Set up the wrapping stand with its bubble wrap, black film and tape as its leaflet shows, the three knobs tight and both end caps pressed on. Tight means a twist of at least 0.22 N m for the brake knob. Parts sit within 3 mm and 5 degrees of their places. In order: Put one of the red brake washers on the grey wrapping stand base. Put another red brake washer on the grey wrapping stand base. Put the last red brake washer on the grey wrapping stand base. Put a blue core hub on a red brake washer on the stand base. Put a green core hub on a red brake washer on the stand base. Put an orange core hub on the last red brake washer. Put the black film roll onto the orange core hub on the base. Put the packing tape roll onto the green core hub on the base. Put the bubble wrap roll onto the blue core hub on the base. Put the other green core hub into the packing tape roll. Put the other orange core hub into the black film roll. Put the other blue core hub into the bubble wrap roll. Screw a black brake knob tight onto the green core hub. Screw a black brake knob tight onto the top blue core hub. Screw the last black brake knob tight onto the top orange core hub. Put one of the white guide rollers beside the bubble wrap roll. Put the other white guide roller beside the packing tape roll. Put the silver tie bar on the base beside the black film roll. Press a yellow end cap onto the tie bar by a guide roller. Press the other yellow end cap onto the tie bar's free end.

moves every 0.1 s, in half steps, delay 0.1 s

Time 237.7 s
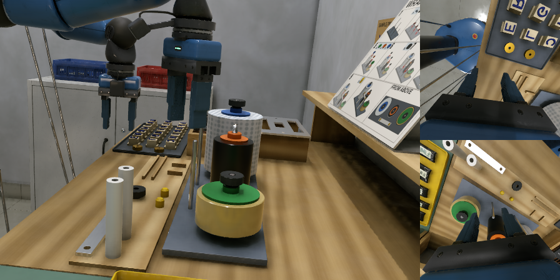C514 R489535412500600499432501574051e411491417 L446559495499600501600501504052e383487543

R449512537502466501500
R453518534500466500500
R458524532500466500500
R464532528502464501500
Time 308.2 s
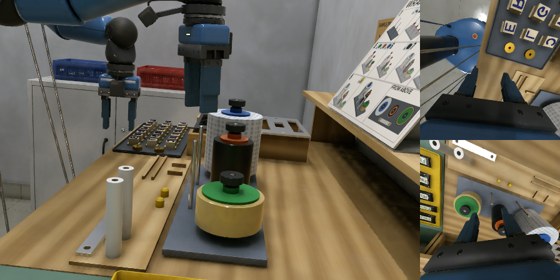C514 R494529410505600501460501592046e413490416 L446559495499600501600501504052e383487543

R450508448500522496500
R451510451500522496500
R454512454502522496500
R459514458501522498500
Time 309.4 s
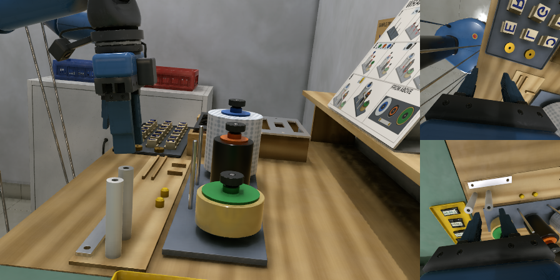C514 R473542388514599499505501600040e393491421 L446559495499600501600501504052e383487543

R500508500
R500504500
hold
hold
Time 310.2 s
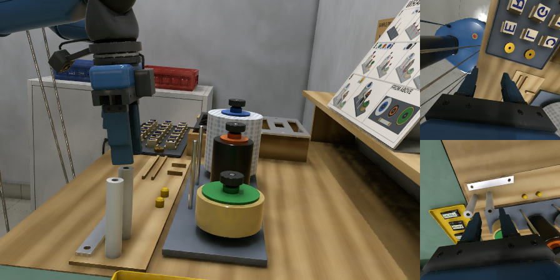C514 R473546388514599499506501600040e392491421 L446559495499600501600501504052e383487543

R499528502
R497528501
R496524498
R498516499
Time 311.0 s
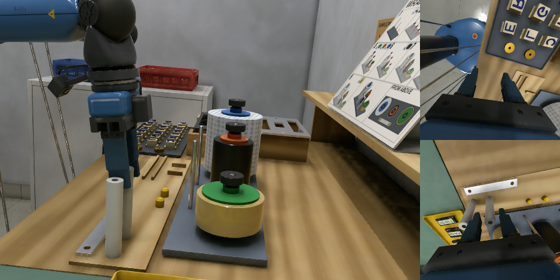C514 R473554388514599498507501600040e392491421 L446559495499600501600501504052e383487543

hold
R500498500500500500460
hold
hold
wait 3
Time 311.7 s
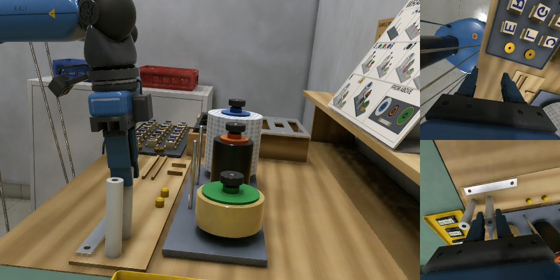C514 R473553388514599498507501600021e392491421 L446559495499600501600501504052e383487543

hold
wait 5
R498492499
R500484500
R501472503
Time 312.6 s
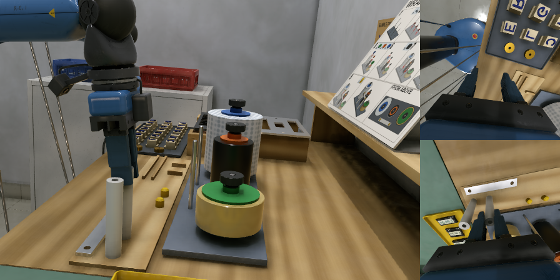C514 R472552387514599498507501600021e392491421 L446559495499600501600501504052e383487543

R502462505
R503452512
R506446522
R510446533
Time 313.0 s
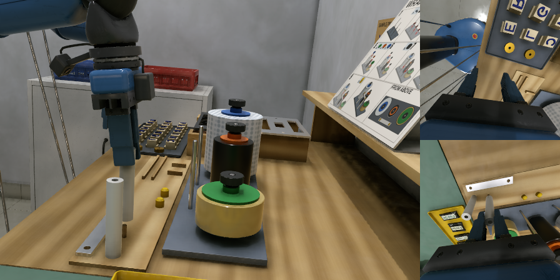C514 R473543390514599498507501600021e392491421 L446559495499600501600501504052e383487543

R513448540
R514450549
R515454556
R516458564
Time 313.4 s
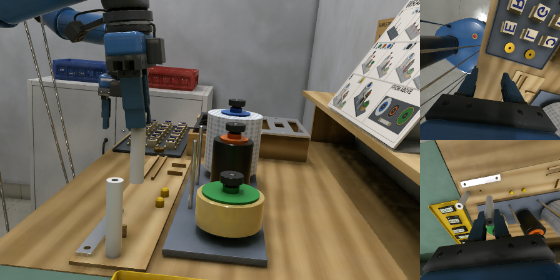C514 R476532399514599498507501600021e393491419 L446559495499600501600501504052e383487543

R518462569
R519468571
R521474572
R522480570503498499500
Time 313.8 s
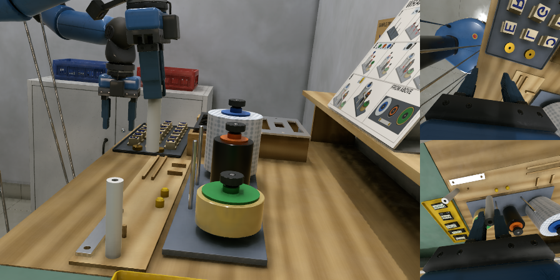C514 R480524415514599498507501600021e397492418 L446559495499600501600501504052e383487543

R521482568
R523484564
R521484561
R523486558
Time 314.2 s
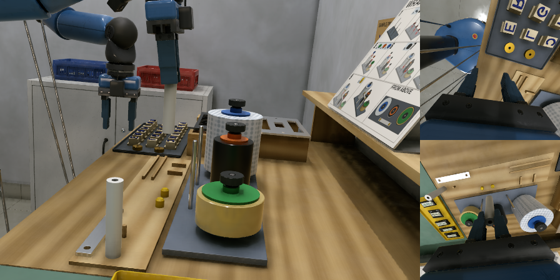C514 R485520430514599499506501600021e404491419 L446559495499600501600501504052e383487543

R524490552
R528492542
R531494535
R531498529
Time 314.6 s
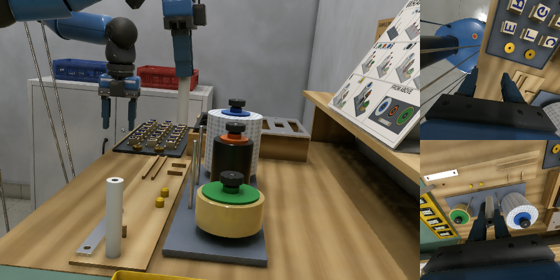C514 R491518441514599499506500600021e413490422 L446559495499600501600501504052e383487543

R528502521
R522502514
R518502510
R513504506
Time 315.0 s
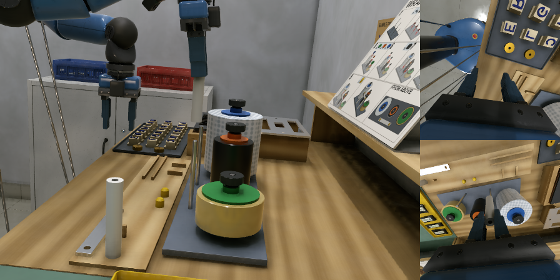C514 R496518445514599499506500600021e418489424 L446559495499600501600501504052e383487543

R510504502
R506502501
hold
hold
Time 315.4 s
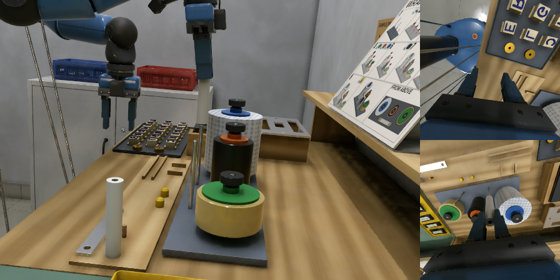C514 R498519445514599499506500600021e419489424 L446559495499600501600501504052e383487543

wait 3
R498500499
R498502499
R498502499
R498504499499500502500
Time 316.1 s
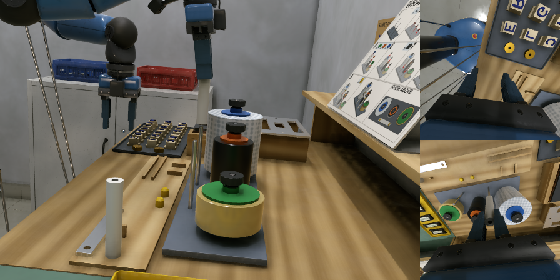C514 R498519445514599499506500600021e418489424 L446559495499600501600501504052e383487543

R497504501
R499504502
R500506500
R500506500
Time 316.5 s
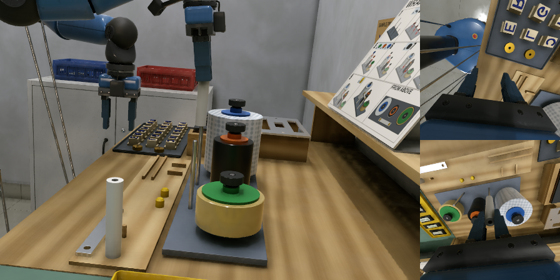C514 R498520445514599499506500600021e418489424 L446559495499600501600501504052e383487543

R500510500
R500500500
hold
hold
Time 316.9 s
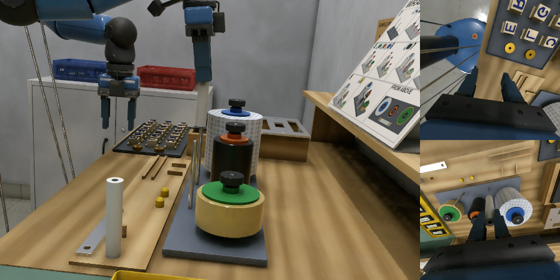C514 R498520445514599499506500600021e418489424 L446559495499600501600501504052e383487543

hold
hold
hold
hold
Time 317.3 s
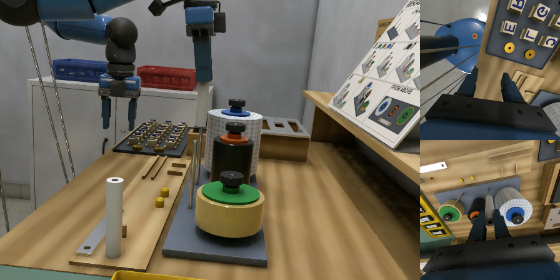C514 R498520445514599499506500600021e418489424 L446559495499600501600501504052e383487543

R503500499
R503500497
hold
R500502500
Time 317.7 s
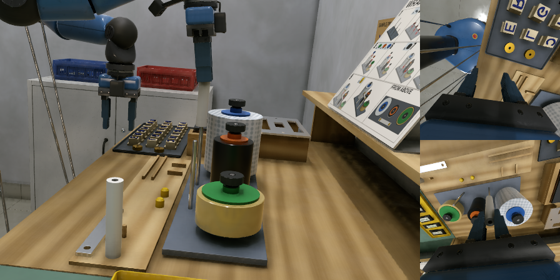C514 R498520445514599499506500600021e419489424 L446559495499600501600501504052e383487543

R498504499
R498504499
R498504499
R500506500
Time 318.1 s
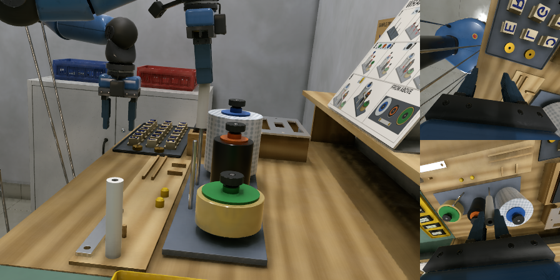C514 R498521445514599499506500600021e418489424 L446559495499600501600501504052e383487543

R500510500
R498510499
R498510499
R498510499
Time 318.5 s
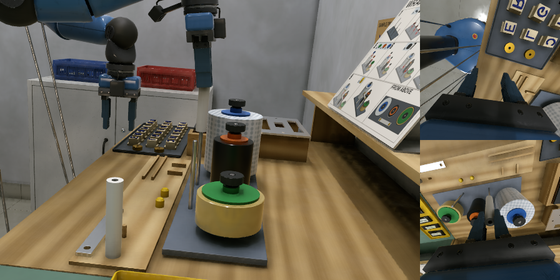C514 R498523445514599499506500600021e417490423 L446559495499600501600501504052e383487543

R500510500
R500510500
R500510500
R500512500
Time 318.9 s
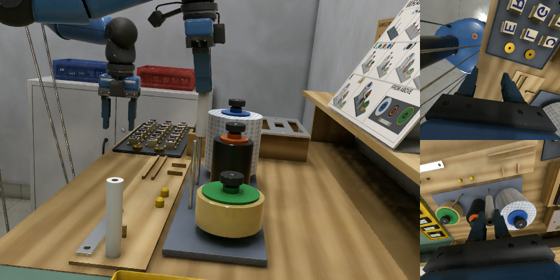C514 R498526445514599499506500600021e417490423 L446559495499600501600501504052e383487543

R500510500
R500510500
R498510499
R498510499
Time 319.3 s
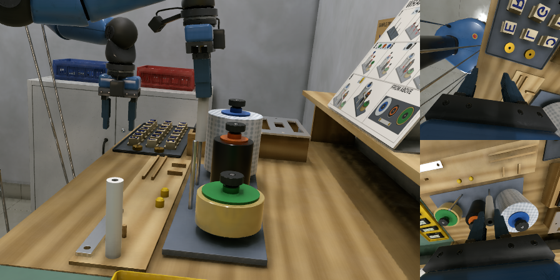C514 R498528445514599499506500600021e416490423 L446559495499600501600501504052e383487543

R498510499
R498510499
R500510500
R500510500
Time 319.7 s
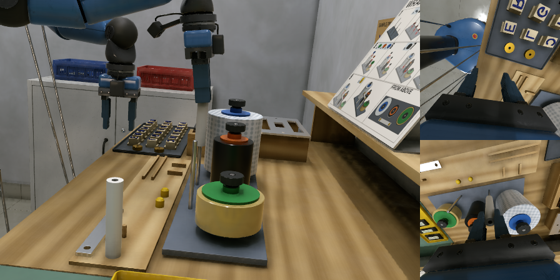C514 R498531445514599499506500600021e415490423 L446559495499600501600501504052e383487543

R500510500
R500512500
R500510500
R497510501
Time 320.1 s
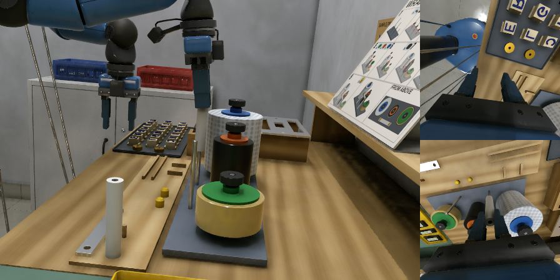C514 R498534445514599499506500600021e415490423 L446559495499600501600501504052e383487543

R499510502
R500510500
R500510500
R500510500
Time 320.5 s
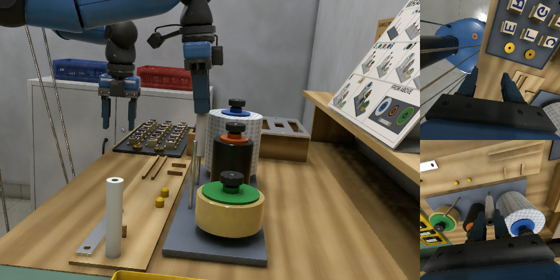C514 R498536445514599499506500600021e415490423 L446559495499600501600501504052e383487543

R500510500
R500510500
R498510499
R498510499
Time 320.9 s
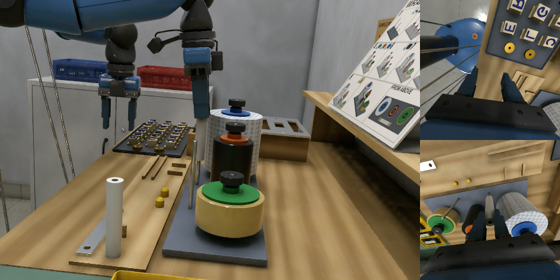C514 R498538445514599499506500600021e414490423 L446559495499600501600501504052e383487543

R498510499
R500510500
R500510500
R500510500
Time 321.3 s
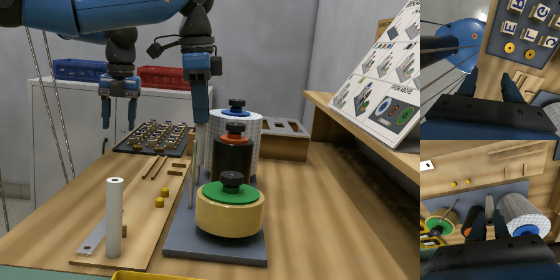C514 R498541445514599499506500600021e414490423 L446559495499600501600501504052e383487543

R500510500
R500510500
R500510500
R498510499
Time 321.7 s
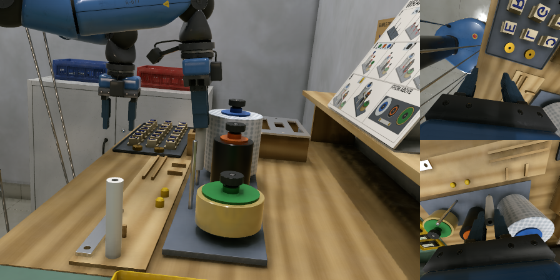C514 R498544445514599499506500600021e414490423 L446559495499600501600501504052e383487543

R498510499
R498510499
R498510499
R498510499
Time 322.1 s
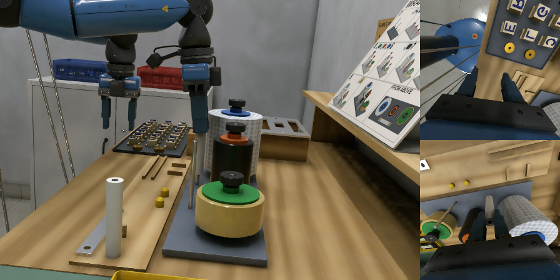C514 R498546445514599499506500600021e414490422 L446559495499600501600501504052e383487543

R498510499
R498512499
R498512499
R498510499
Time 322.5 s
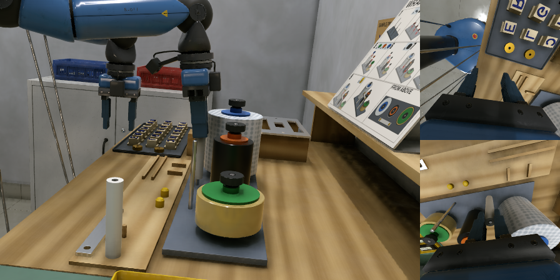C514 R498549445514599499506500600021e414490422 L446559495499600501600501504052e383487543

R500510500
R500510500
R500508500
R500506500
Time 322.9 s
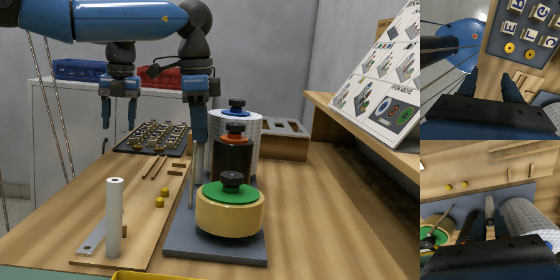C514 R498551445514599499506500600021e414490422 L446559495499600501600501504052e383487543

R498504499
R500502500
R500502500
hold
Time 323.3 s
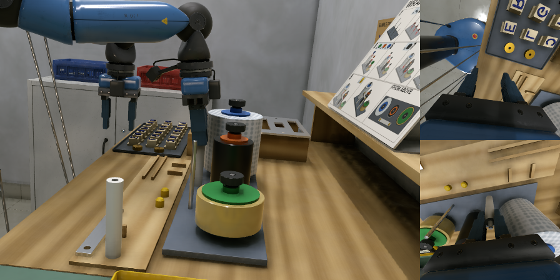C514 R498552445514599499506500600021e414490422 L446559495499600501600501504052e383487543

hold
R500502500500500500517
hold
hold
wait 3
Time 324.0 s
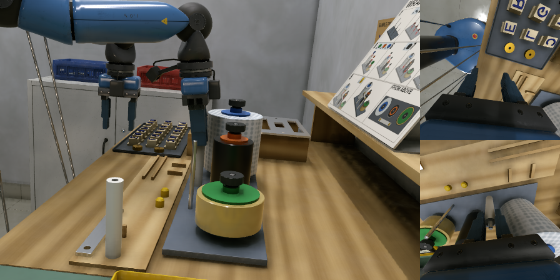C514 R498552445514599499506501600038e414490422 L446559495499600501600501504052e383487543

hold
hold
R494492499
R487484499
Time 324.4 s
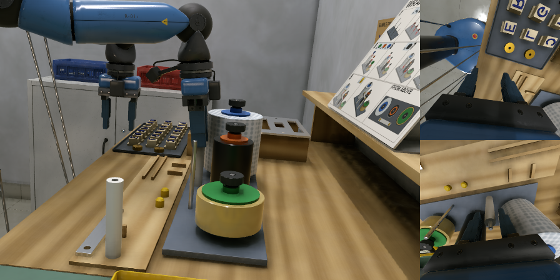C514 R497551445514599499506500600038e413490422 L446559495499600501600501504052e383487543

R477474497
R470464494
R462460488
R455460478
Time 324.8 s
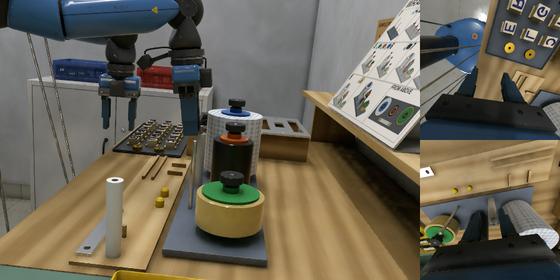C514 R491544444514599499506500600038e407491420 L446559495499600501600501504052e383487543

R456468455
R463478434
R470488422
R475494415
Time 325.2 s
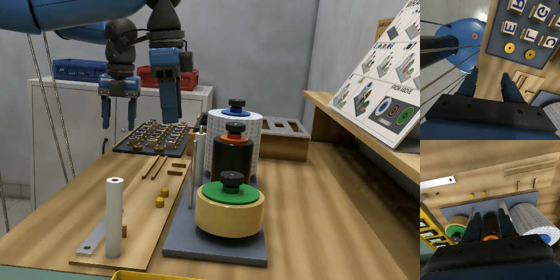C514 R483538430514599499506500600038e397492418 L446559495499600501600501504052e383487543

R477496412
R478498410
R480498409
R481498411
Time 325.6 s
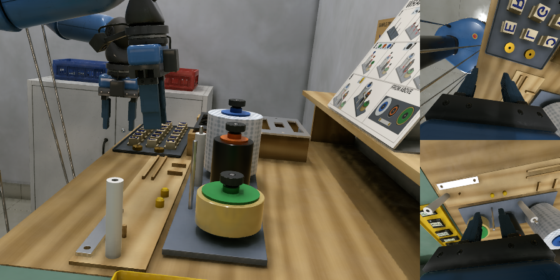C514 R477538408514599500506500600038e391491419 L446559495499600501600501504052e383487543

R482502416
R485504419
R487506423498500499500
R488506427
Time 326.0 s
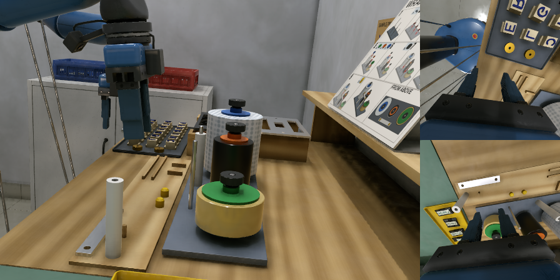C514 R474538393514599499506500600038e392491421 L446559495499600501600501504052e383487543

R491508435
R492512442
R495516450
R498518458
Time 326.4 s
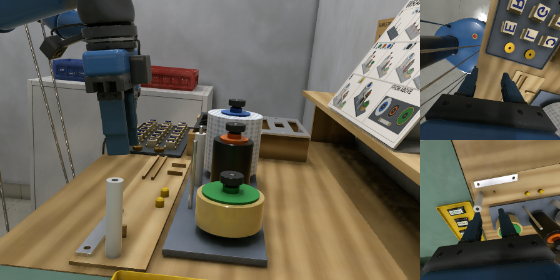C514 R472541380514599499506500600038e396491420 L446559495499600501600501504052e383487543

R501516468
R499516478
R498514488
R500510496
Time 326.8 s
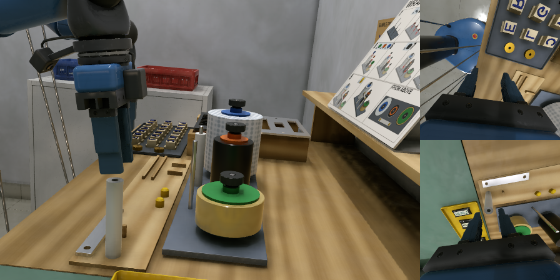C514 R472545374514599499506500600038e398492419 L446559495499600501600501504052e383487543

R499506497
hold
hold
R500506500
